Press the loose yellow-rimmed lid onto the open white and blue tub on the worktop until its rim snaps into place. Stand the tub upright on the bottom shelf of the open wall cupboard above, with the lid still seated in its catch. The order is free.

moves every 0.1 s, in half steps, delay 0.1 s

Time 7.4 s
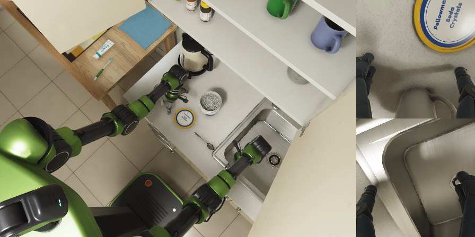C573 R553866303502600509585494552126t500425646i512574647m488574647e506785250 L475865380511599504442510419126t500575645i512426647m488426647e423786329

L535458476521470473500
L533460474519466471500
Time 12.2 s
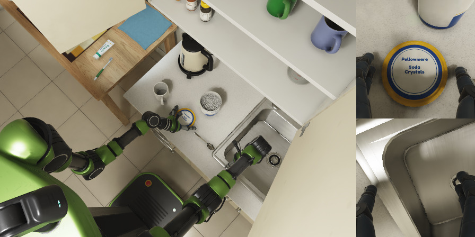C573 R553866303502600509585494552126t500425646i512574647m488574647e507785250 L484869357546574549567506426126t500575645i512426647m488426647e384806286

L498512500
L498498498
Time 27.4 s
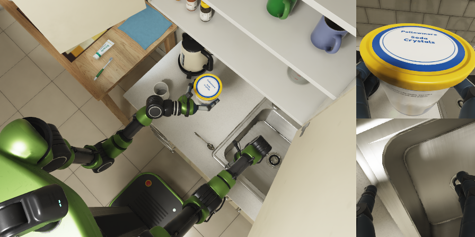C573 R554866303502600509585494552126t500425646i512574647m488574647e506785250 L511782361574526562565500424096t500556645i512443647m488444647e395805294

L498348492
L500348494
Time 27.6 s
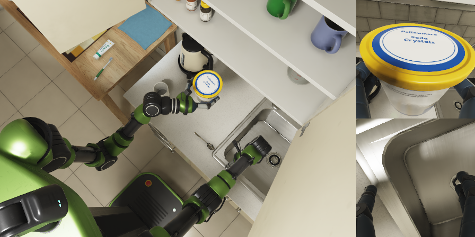C573 R553866303502600509585494552126t500425646i512574647m488574647e506785250 L511771359574526562564500423096t500556645i512443647m488444647e399804297

L500348494
L500348494
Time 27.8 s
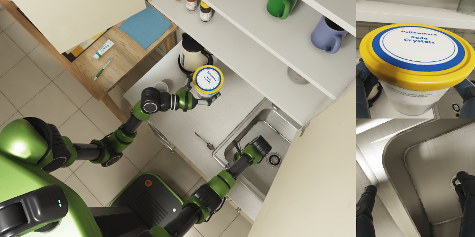C573 R554866303502600509585494552126t500425646i512574647m488574647e506785250 L511756359574526562564500423096t500556645i512443647m488444647e409801303

L500348492
L502350496
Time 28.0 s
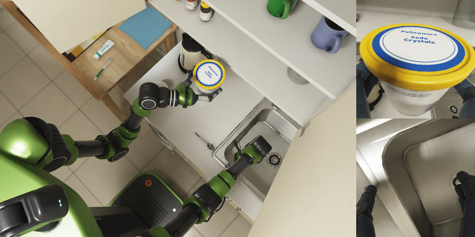C573 R554866303502600509585494552126t500425646i512574647m488574647e506785250 L512748359574526562564500423096t500556645i512443647m488444647e413799306

L517370513
L536396534
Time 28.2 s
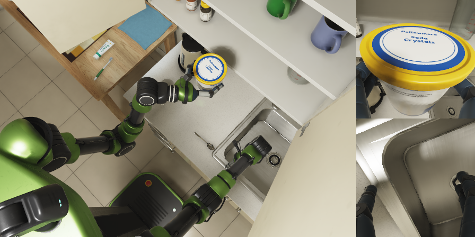C573 R554866303502600509585494552126t500425646i512574647m488574647e506785250 L512736359574526562564500423096t500556645i512443647m488444647e421795311

L559436561
L574466579
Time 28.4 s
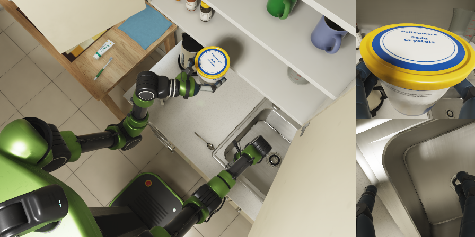C573 R554866303502600509585494552126t500425646i512574647m488574647e506785250 L514727360574526562564500423096t500556645i512443647m488444647e428789317

L582488588
L584496592
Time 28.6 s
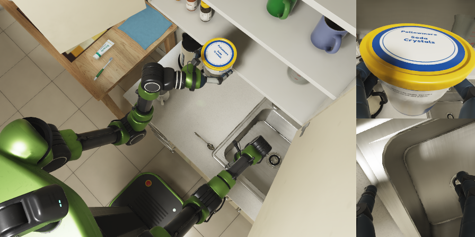C573 R554866303502600509585494552126t500425646i512574647m488574647e506785250 L522724368574526562564500423096t500556645i512443647m488444647e434783322

L586500592
L584502590
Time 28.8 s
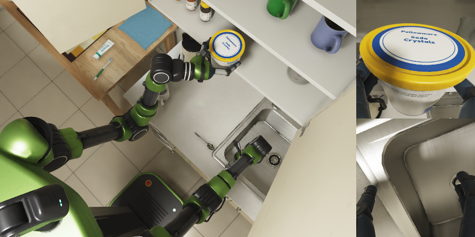C573 R554866303502600509585494552126t500425646i512574647m488574647e506785250 L527724374574526562564500423096t500556645i512443647m488444647e435781324

L576506581
L563512569
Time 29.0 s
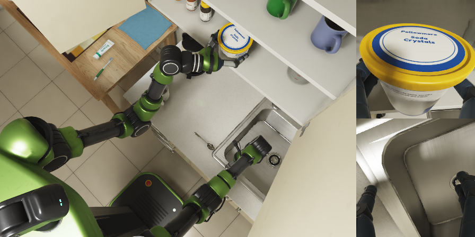C573 R554866303502600509585494552126t500425646i512574647m488574647e506785250 L534724381574526562564500423096t500556645i512443647m488444647e438777327

L546518550
L532522535
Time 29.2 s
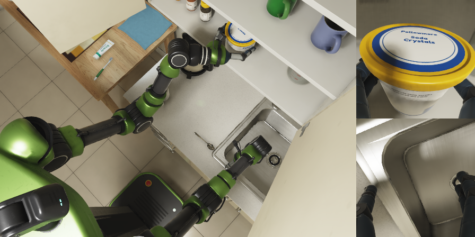C573 R554866303502600509585494552126t500425646i512574647m488574647e506786250 L541725389574526562564500423096t500556645i512443647m488444647e441772330

L515518519
L504510508
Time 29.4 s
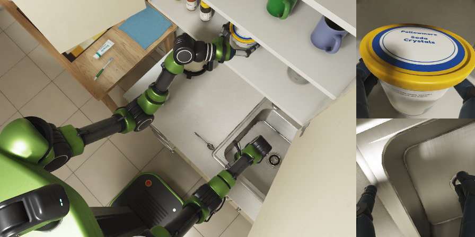C573 R554866303502600509585494552126t500425646i512574647m488574647e506786250 L543727391574526562564500423096t500556645i512443647m488444647e441772331

hold
hold
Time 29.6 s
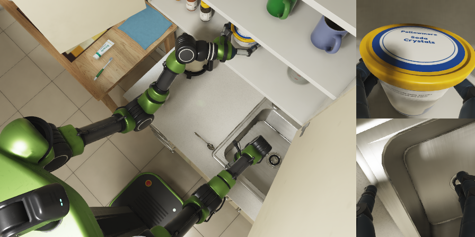C573 R554866303502600509585494552126t500425646i512574647m488574647e506786250 L544728392574526562564500423096t500556645i512443647m488444647e441772331

hold
hold
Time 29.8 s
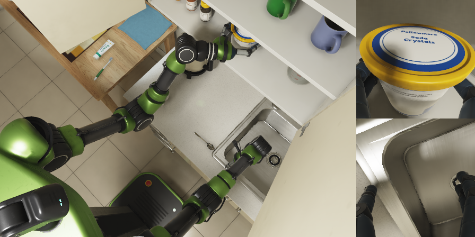C573 R554866303502600509585494552126t500425646i512574647m488574647e506786250 L545729392574526562564500423096t500556645i512443647m488444647e441772331

hold
hold
L494492496
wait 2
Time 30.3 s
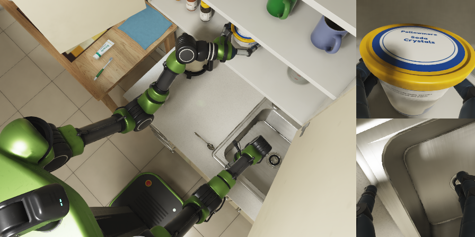C573 R554866303502600509585494552126t500425646i512574647m488574647e506786250 L544729392574526562564500423096t500556645i512443647m488444647e441772331

hold
Lt500469499i500526499
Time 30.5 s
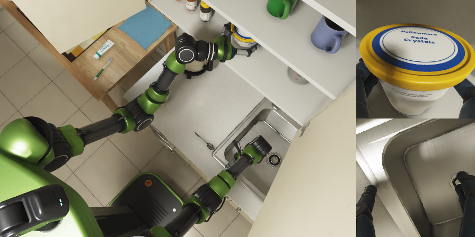C573 R554866303502600509585494552126t500425646i512574647m488574647e506786250 L544729392574526562564500423096t500556645i512443647m488444647e441772331

hold
L496496496
hold
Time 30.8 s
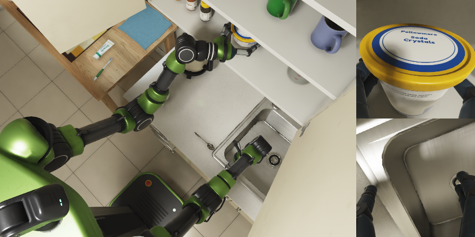C573 R554866303502600509585494552126t500425646i512574647m488574647e506786250 L544729392574526562564500423096t500556645i512443646m488444647e441772331

L496500496
L496502496
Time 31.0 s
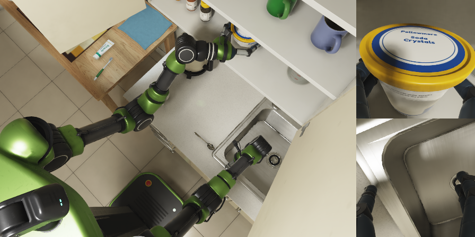C573 R554866303502600509585494552126t500425646i512574647m488574647e506786250 L544729392574526562564500423096t500556645i512443646m488444647e441772331

L496506496
L496508496
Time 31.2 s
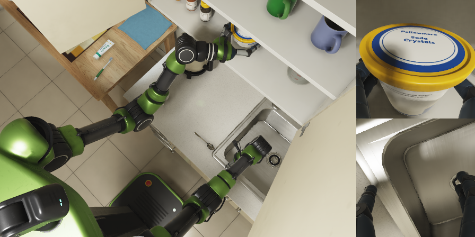C573 R554866303502600509585494552126t500425646i512574647m488574647e506786250 L544729392574526562564500423096t500556645i512443646m488444647e440772331

L496508496
L496508496
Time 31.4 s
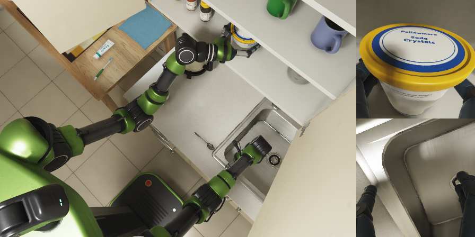C573 R554866303502600509585494552126t500425646i512574647m488574647e506786250 L544730392574526562564500423096t500556645i512443646m488444647e440773330

L496508498
L496510498
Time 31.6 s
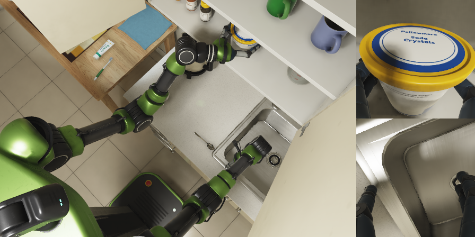C573 R554866303502600509585494552126t500425646i512574647m488574647e506786250 L544731392574526562564500423096t500556645i512443646m488444647e440773330

L496510498
L496510496
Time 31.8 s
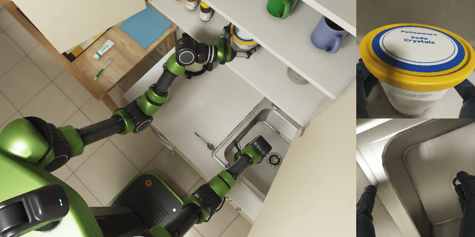C573 R554866303502600509585494552126t500425646i512574647m488574647e506786250 L544732392574526562564500423096t500556645i512443646m488444647e439774330

L496510496
L496496498
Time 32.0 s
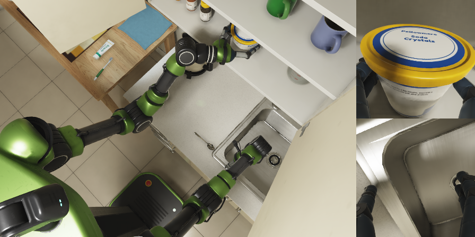C573 R554866303502600509585494552126t500425646i512574647m488574647e506786250 L544733392574525562564500423096t500556645i512443646m488444646e439774330

hold
hold
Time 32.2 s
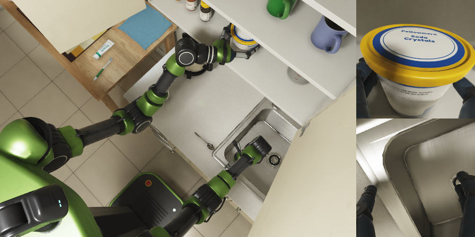C573 R553866303502600509585494552126t500425646i512574647m488574647e506785250 L544733392574525562564500423096t500556645i512443646m488444646e439774330

hold
hold
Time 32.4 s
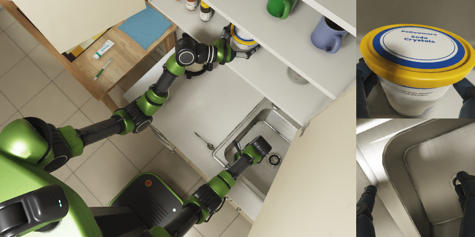C573 R554866303502600509585494552126t500425646i512574647m488574647e506785250 L544733392574526562564500423096t500556645i512443646m488444646e439774330

L496496498
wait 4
L496498498t500472500i500524500m500524500
Lt500487501i500511501m500511501
Lt500501500i500499500m500499500
Lt500502500i500498500m500498500
Lt500502500i500497500m500497500
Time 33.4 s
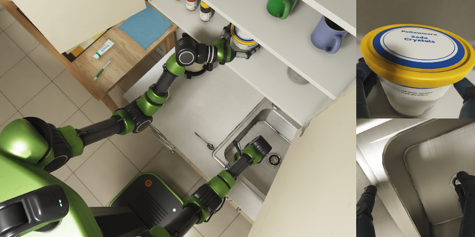C573 R554866303502600509585494552126t500425646i512574647m488574647e506785250 L544733392574526562564500423099t500558645i512441646m488442646e439774330

Lt500503500i500497500m500497500
Lt500510500i500491500m500491500
Lt500515500i500491501m500486500
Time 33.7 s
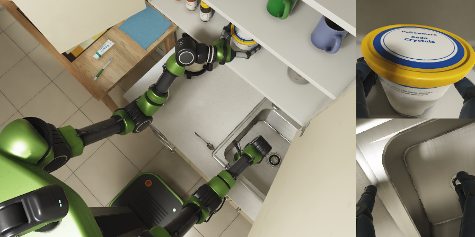C573 R553866303502600509585494552126t500425646i512574647m488574647e506785250 L544732392574525562564500423105t500561645i512439646m488440646e439774330

Lt500511501i500491501m500488500
Lt500506500i500494500
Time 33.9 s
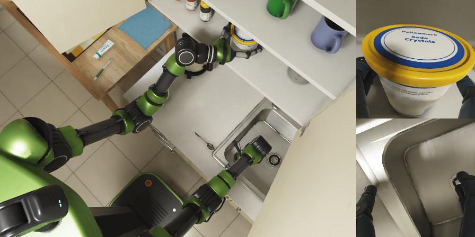C573 R553866303502600509585494552126t500425646i512574647m488574647e506785250 L544732392574526562564500423124t500572645i512431647m488429646e439774330

Lt500502500
hold
Li500499500
L488498491
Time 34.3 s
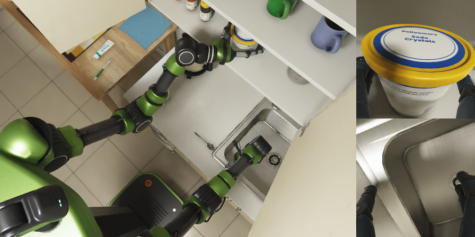C573 R554866303502600509585494552126t500425646i512574647m488574647e506785250 L544733392574526562564500423126t500575645i512427647m488426646e439774330

L475496479
L458496466
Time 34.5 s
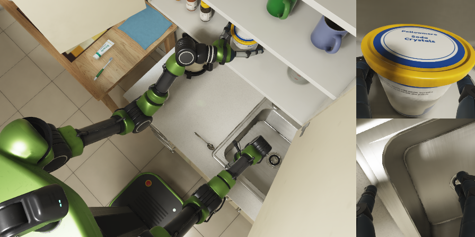C573 R554866303502600509585494552126t500425646i512574647m488574647e506785250 L544733392574526562564500423126t500575645i512426647m488426646e439774330

L444494453
L433494443
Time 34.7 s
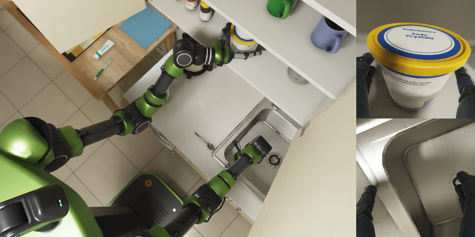C573 R554866303502600509585494552126t500425646i512574647m488574647e506785250 L541732389574525562564500423126t500575645i512426647m488426646e437777328

L427492437
L421494434
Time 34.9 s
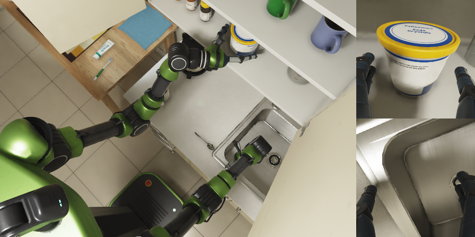C573 R554866303502600509585494552126t500425646i512574647m488574647e506785250 L537732386574525562564500423126t500575645i512426647m488426646e436779327

L415496430
L413498428
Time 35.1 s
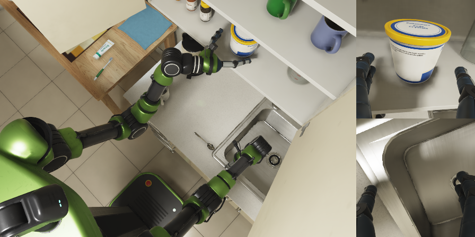C573 R553866303502600509585494552126t500425646i512574647m488574647e506785250 L531732381574525562564500423126t500575645i512426647m488426646e433782324

L415498430
L427498439
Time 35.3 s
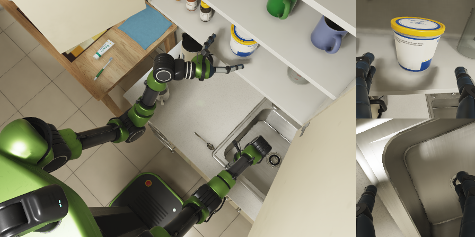C573 R553866303502600509585494552126t500425646i512574647m488574647e506785250 L524731375574525562564500423126t500575645i512426647m488426646e430786322

L444498453
L462500468
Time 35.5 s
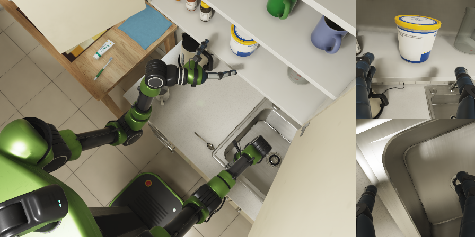C573 R553866303502600509585494552126t500425646i512574647m488574647e506785250 L518731370574525562564500423126t500575645i512426647m488426646e427789319

hold
hold
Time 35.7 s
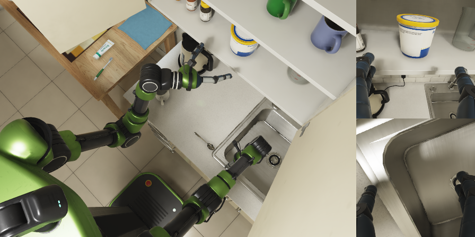C573 R553866303502600509585494552126t500425646i512574647m488574647e506785250 L515731367574525562564500423126t500575645i512426647m488426646e425790318

hold
L496498498
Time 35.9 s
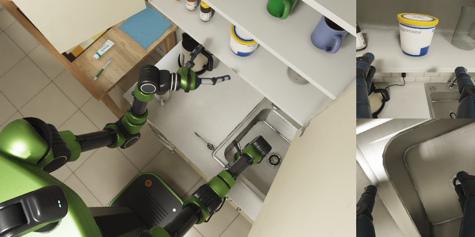C573 R553866303502600509585494552126t500425646i512574647m488574647e506785250 L514732366574526562564500423126t500575645i512426647m488426646e425791317

hold
hold
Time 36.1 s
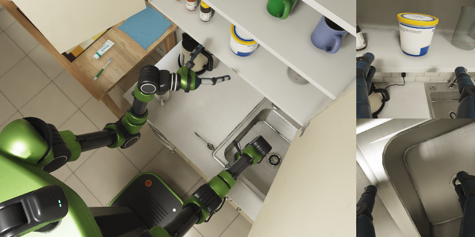C573 R554866303502600509585494552126t500425646i512574647m488574647e506785250 L514732366574526562564500423126t500575645i512426647m488426646e425791317

hold
hold
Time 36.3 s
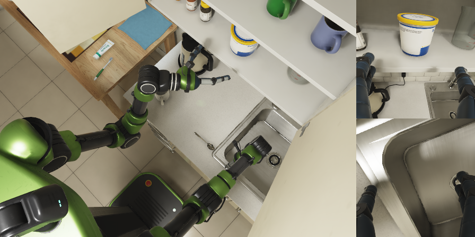C573 R553866303502600509585494552126t500425646i512574647m488574647e506785250 L514732366574526562564500423126t500575645i512426647m488426646e425791317

hold
hold
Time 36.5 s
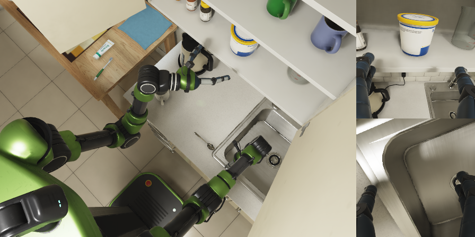C573 R553866303502600509585494552126t500425646i512574647m488574647e506785250 L514732366574526562564500423126t500575645i512426647m488426646e425791317

hold
hold
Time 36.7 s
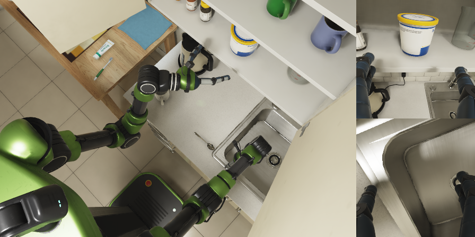C573 R553866303502600509585494552126t500425646i512574647m488574647e506785250 L514732366574526562564500423126t500575645i512426647m488426646e425791317

done
